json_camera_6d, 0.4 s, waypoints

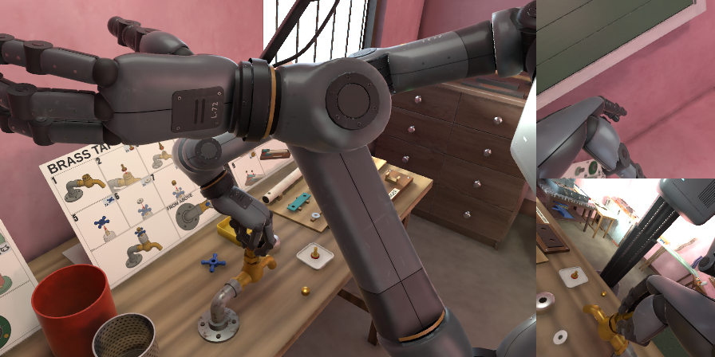R -32 131 855, -1 84 55, 92 22 -31, 11, tips 17 34 122, 25 59 124, 6 64 124, -14 43 56. L -157 -104 330, -86 -41 31, 49 -46 74, 96, tips 17 13 122, 29 -106 123, 6 -107 125, -18 -107 121. Base. Camera 721, 0 -84 -55
{"right": {"position": [-0.032, 0.131, 0.855], "rotation": [0.380, -0.502, 0.777, 0.925, 0.218, -0.312], "gripper": 0.011, "thumb": [0.017, 0.034, 0.122], "index": [0.025, 0.059, 0.124], "middle": [0.006, 0.064, 0.124], "ring": [-0.014, 0.043, 0.056]}, "left": {"position": [-0.157, -0.104, 0.330], "rotation": [0.163, -0.784, -0.598, 0.491, -0.461, 0.739], "gripper": 0.096, "thumb": [0.017, 0.013, 0.122], "index": [0.029, -0.106, 0.123], "middle": [0.006, -0.107, 0.125], "ring": [-0.018, -0.107, 0.121]}, "base": [0.000, 0.000, 0.000]}

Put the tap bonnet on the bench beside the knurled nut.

{"right": {"position": [-0.032, 0.128, 0.850], "rotation": [0.378, -0.504, 0.777, 0.926, 0.216, -0.311], "gripper": 0.000, "thumb": [0.017, 0.050, 0.117], "index": [0.024, 0.050, 0.121], "middle": [0.006, 0.055, 0.121], "ring": [-0.013, 0.043, 0.056]}, "left": {"position": [-0.158, -0.103, 0.329], "rotation": [0.163, -0.784, -0.599, 0.492, -0.462, 0.738], "gripper": 0.096, "thumb": [0.017, 0.013, 0.122], "index": [0.029, -0.106, 0.124], "middle": [0.006, -0.107, 0.125], "ring": [-0.018, -0.107, 0.121]}, "base": [0.000, 0.000, 0.000]}
